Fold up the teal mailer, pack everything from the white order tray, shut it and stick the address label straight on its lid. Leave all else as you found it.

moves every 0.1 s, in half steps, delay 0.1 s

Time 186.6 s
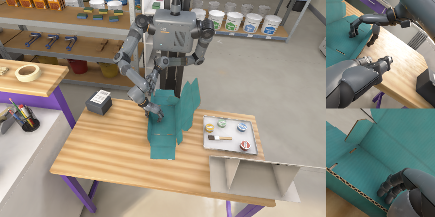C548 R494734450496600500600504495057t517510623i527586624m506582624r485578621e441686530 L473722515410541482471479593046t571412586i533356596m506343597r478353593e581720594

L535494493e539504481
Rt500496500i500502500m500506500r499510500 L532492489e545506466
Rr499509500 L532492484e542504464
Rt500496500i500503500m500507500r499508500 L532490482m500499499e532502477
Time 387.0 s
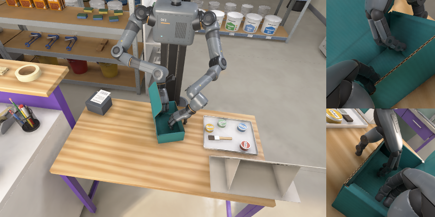C548 R512727463499600506519506402037t516521623i526573624m506575624r485575621e436680540 L533735435504600499599496515066t517495623i527412625m506412625r484412621e596680514

Rt500506499m500498500
Rt500504500i500497500 Lm500501500
Rt500506500i500496500m500498500r500499500
R498504499507500500500t501512498i500493499m500497499r500498500
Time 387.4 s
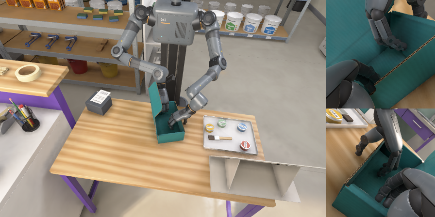C548 R512727463499600506519506402035t515521623i526572625m506574624r485574621e436680540 L533735435504600499599496515066t517495623i527412625m506412624r484412621e596680514

R497508501515500502500t501514497i500492498m500496499
R499510502516500505500t501514497i500491498m500495499r500498500
R499510502514500504500t501513497i500492498r500498500
R498508499509500501500t501513497i500492499m500497500r500498500 Li500499500
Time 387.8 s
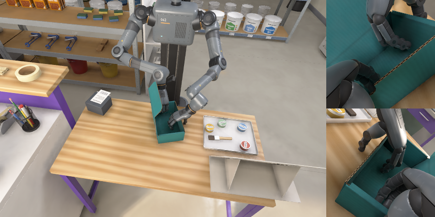C548 R512728464497599515518515403025t516527622i525567624m506569623r485572621e437679538 L533735435504600499599496515066t517495623i527412625m506412624r484412621e596680514

Rt501513497i500493499m500497500r500498500
Rt501513497i500493499r500498500
Rt501510498i500496499 Lm500501501
R500504496502500501500t500509498r500498500
R498508499506500501500t501514496i500493498m500498499r500498500
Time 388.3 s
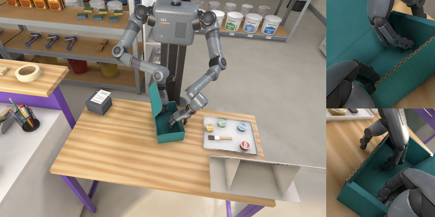C548 R512728464497598518518518403020t515529622i525565624m506567624r485570621e437679537 L533735435504600499599496515066t517495623i527412625m506412624r484412621e596680514

R499512502511500502500t501515496r500498500
R499514502511500502500t502516496i500491498m500497499r500498500
R499518502511500502500r500498500
R499520502511500502500i500492498r500498500
